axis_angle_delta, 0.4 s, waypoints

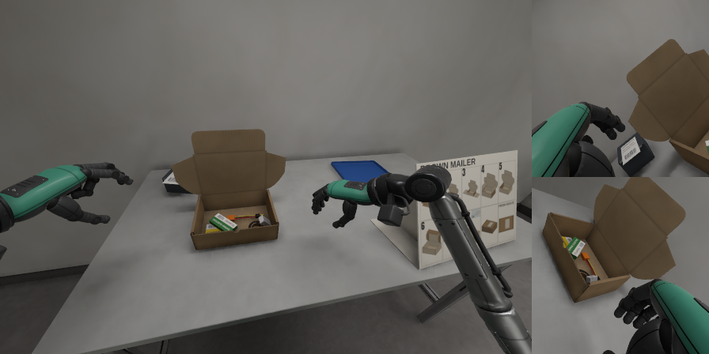R 447 -238 952, 14 10 -98, 80 57 17, 42, tips 15 18 124, 21 75 125, 4 75 125, -12 76 122, -28 78 109. L 485 243 1041, 52 -24 -82, -74 34 -57, 67, tips 15 -6 125, 23 -89 126, 6 -86 126, -10 -37 72, -21 -38 62. Base. Head -10 26. Camera 156 -16 1294, 81 -16 -56, -17 -98 3

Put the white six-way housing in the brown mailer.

right gripper: 4.2; thumb: 0.0 0.0 0.0; index: 0.0 0.1 0.0; middle: 0.0 0.0 0.0; little: 0.0 0.0 0.0
left gripper: 9.6; thumb: 0.0 1.8 -0.2; index: -0.2 -1.7 -0.2; middle: -0.2 -2.0 -0.1; ring: -0.3 -6.4 5.1; little: -0.7 -6.0 4.4
base: 0.0 0.0 0.0
